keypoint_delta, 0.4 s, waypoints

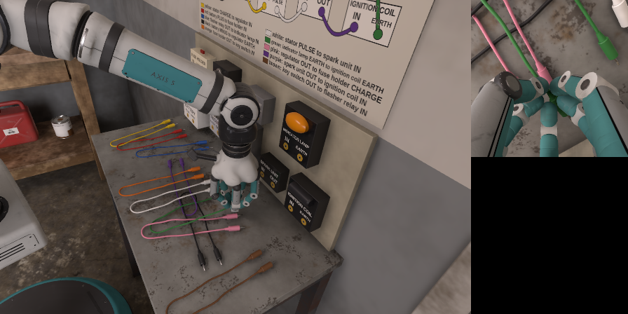R 20 501 501, 0 100 1, 92 -1 38, 15, tips 0 -15 147, 14 -5 146, 10 13 147, -10 12 147, -13 -4 146. Base. Camera 553, 3 59 80, 100 -5 0

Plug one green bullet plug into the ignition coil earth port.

R510496468541501517513496506t500501499i500500500m485496494r515497494l500500500
